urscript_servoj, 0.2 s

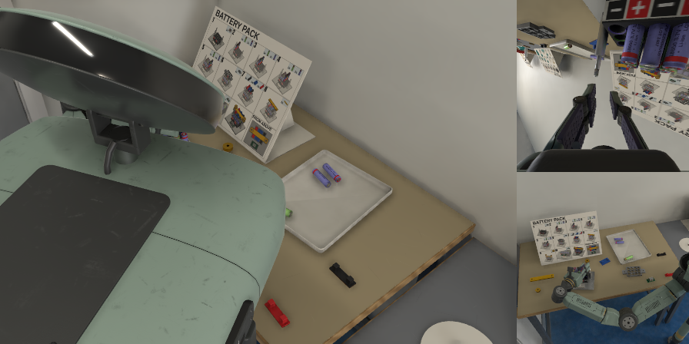R joints -76 62 51 67 51 102 61, 705 260 137, 29 -93 -20, 93 33 -19, 23. Torso joints 619. Base. Camera -229 -298 925, 70 25 -67, 33 -94 0
servoj([-1.3229, 1.0882, 0.8918, 1.1731, 0.8955, 1.7825, 1.0712])
rq_move(206)
set_torso([0.619])
set_base([0.000, 0.000, 0.0000])

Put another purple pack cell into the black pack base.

servoj([-1.4073, 1.1205, 1.0209, 1.4705, 0.9581, 1.6522, 0.6648])
rq_move(196)
set_base([0.000, 0.000, -0.0001])
